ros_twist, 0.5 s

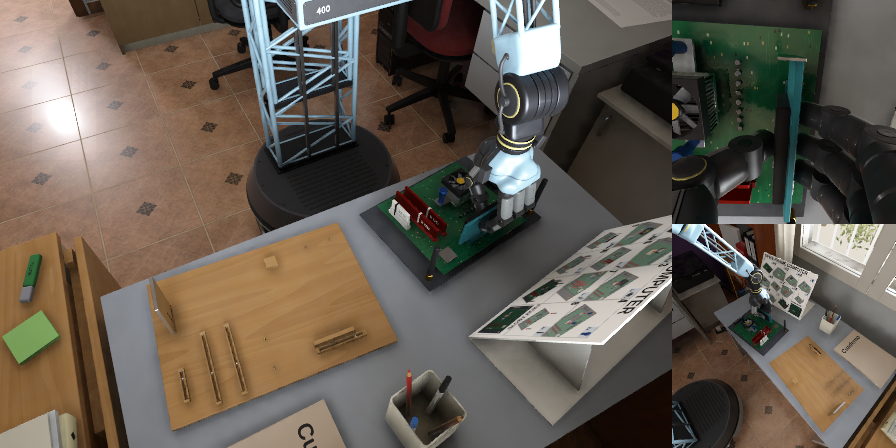R 761 29 829, 3 0 -100, 99 13 3, 12, tips 0 -18 175, 30 17 178, 0 17 178, -30 17 178. Camera 1146 -508 1552, -55 27 -79, 45 89 -1

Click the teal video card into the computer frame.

twist: {linear: {x: -0.001, y: 0.002, z: -0.006}, angular: {x: 0.00, y: 0.00, z: 0.00}}
gripper: {position: 0.000}
thumb: {thumb_x: 0.000, thumb_y: 0.000, thumb_z: 0.000}
index: {index_x: 0.000, index_y: 0.000, index_z: 0.000}
middle: {middle_x: 0.000, middle_y: 0.000, middle_z: 0.000}
ring: {ring_x: 0.000, ring_y: 0.000, ring_z: 0.000}
